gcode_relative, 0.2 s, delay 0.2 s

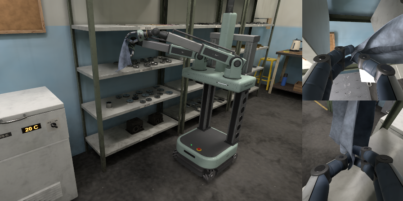R 592 -575 1099, 68 55 -49, 70 -69 20, 0, tips 0 -6 146, 12 5 148, -12 5 147. L 636 -497 1268, 65 -72 -24, -16 18 -97, 0, tips 0 8 146, 12 -4 148, -12 -5 148. Camera 1621 976 1442, -60 -70 -38, -77 64 2

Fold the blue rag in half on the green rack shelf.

T1 G91 G1 X-6.0 Y-20.0 Z10.3 A-5.4 B-4.9 C-2.2 S0.0
T2 G91 G1 X-8.3 Y-3.3 Z-2.2 A-0.6 B-0.4 C-0.4 S0.0
